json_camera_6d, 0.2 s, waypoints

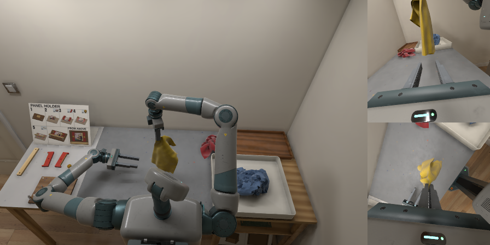R -139 82 1294, -1 71 70, 31 67 -68, 4. L -294 249 1482, 98 17 10, -5 70 -71, 46. Base. Camera 1349, 2 -71 -70
{"right": {"position": [-0.139, 0.082, 1.294], "rotation": [0.951, -0.207, 0.229, 0.308, 0.669, -0.677], "gripper": 0.004}, "left": {"position": [-0.294, 0.249, 1.482], "rotation": [0.192, -0.690, -0.697, -0.049, 0.703, -0.710], "gripper": 0.046}, "base": [0.000, 0.000, 0.000]}

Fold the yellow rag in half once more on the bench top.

{"right": {"position": [-0.139, 0.082, 1.293], "rotation": [0.952, -0.206, 0.228, 0.307, 0.669, -0.677], "gripper": 0.000}, "left": {"position": [-0.290, 0.247, 1.481], "rotation": [0.192, -0.690, -0.697, -0.049, 0.703, -0.709], "gripper": 0.046}, "base": [0.000, 0.000, 0.000]}
